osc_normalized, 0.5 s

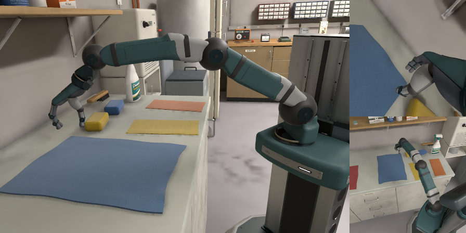R 704 -389 952, -1 0 -100, 85 -53 -1, 58, tips 15 10 124, 21 83 125, 4 83 125. Camera 816 417 1262, -50 -78 -38, -83 56 -4

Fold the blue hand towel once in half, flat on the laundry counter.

[-0.098, 0.068, -0.231, 0.000, 0.000, 0.000, -0.22, 0.000, 0.000, 0.000, 0.000, 0.000, 0.000, 0.000, 0.000, 0.000]
